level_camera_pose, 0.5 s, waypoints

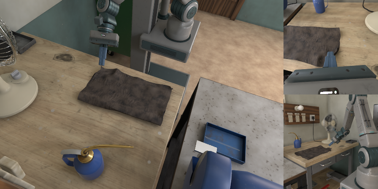R -123 533 562, -8 68 -73, -99 0 11, 0. Camera 590, 6 79 60, 100 -8 0
R469633390492568427401500511000

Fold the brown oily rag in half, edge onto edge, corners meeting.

R465633393537563432412501453000
